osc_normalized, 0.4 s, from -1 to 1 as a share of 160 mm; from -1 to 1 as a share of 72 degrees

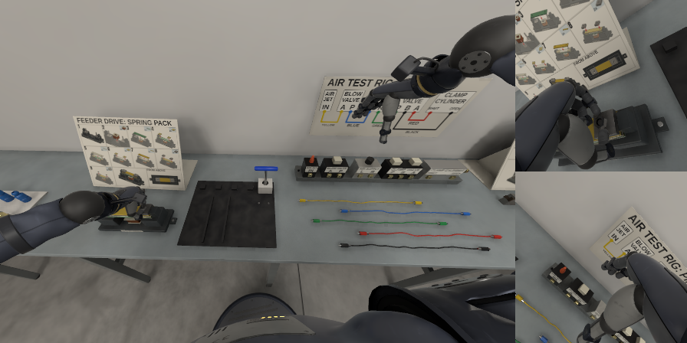R 467 -380 358, 0 0 -100, 100 0 0, 96, tips 15 -12 123, 21 106 124, 4 106 125, -13 107 122, -28 104 102. L 490 322 90, 0 -1 -100, -100 -6 0, 13, tips 17 -27 106, 17 -67 108, 6 -43 74, -10 -41 66, -22 -39 59. Base. Camera 127 -14 621, 65 -12 -75, -18 -98 0

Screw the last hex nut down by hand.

[0.000, 0.000, 0.000, 0.000, 0.000, 0.000, -1.00, 0.000, 0.000, 0.000, 0.000, 0.000, 0.000, 0.000, 0.000, 0.000, 0.000, 0.000, 0.000, 0.000, 0.000, 0.000, -0.004, 0.001, -0.001, 0.000, 0.003, 0.611, 0.76, 0.000, -0.016, 0.000, 0.000, 0.017, 0.000, 0.000, 0.000, 0.000, 0.000, 0.000, 0.000, 0.000, 0.000, 0.000, 0.000, 0.000, 0.000]
